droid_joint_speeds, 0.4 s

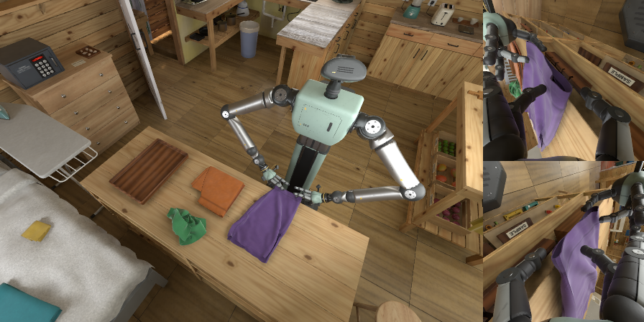R joints 40 60 -110 114 7 -1 32, 298 -72 10, 21 79 -57, 15 55 82, 55, tips 0 -37 145, 23 101 131, 0 35 146, -23 97 134. L joints 49 60 -122 114 12 1 35, 297 86 11, 21 -79 -57, -15 55 -82, 54, tips 0 37 145, 23 -101 130, 0 -35 146, -23 -102 129. Torso joints 846. Base. Camera 1086 86 1312, -53 -30 -80, -51 86 2

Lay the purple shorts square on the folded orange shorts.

[-0.01, -0.04, 0.01, -0.01, 0.00, -0.03, 0.01, 0.56, 0.000, 0.000, 0.000, 0.000, 0.000, 0.000, 0.000, 0.000, 0.000, 0.000, -0.001, 0.004, -0.01, -0.03, 0.01, 0.00, 0.00, -0.03, 0.01, 0.57, 0.000, 0.000, 0.000, 0.000, 0.000, 0.000, 0.000, 0.000, 0.000, 0.000, 0.000, 0.000, 0.000, 0.000, 0.000, 0.000]
